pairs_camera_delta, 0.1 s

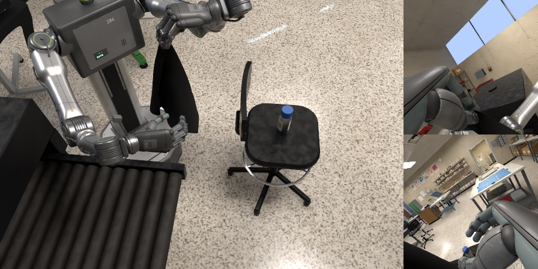R -96 -53 1095, 36 -54 76, 93 25 -26, 40, tips 18 27 148, 25 84 149, 5 84 149, -15 85 145, -33 87 130. L -120 -297 989, -61 55 57, 75 16 65, 0, tips 16 -47 149, 25 -60 149, 5 -58 150, -15 -57 145, -33 -60 130. Camera 2145, -7 -57 -82

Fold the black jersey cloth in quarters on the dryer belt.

R: position x=-4 y=+5 z=+13 rotation rx=+0.4 ry=-0.8 rz=-0.7 thumb thumb_x=+0 thumb_y=+1 thumb_z=+0 index index_x=+0 index_y=+0 index_z=+0 ring ring_x=+0 ring_y=+0 ring_z=+0 little little_x=+0 little_y=+0 little_z=+0 | L: position x=+4 y=-3 z=+0 thumb thumb_x=+4 thumb_y=-19 thumb_z=-7 index index_x=+0 index_y=+8 index_z=-4 middle middle_x=+0 middle_y=+6 middle_z=-3 ring ring_x=+0 ring_y=+0 ring_z=+0 little little_x=+1 little_y=-1 little_z=+0
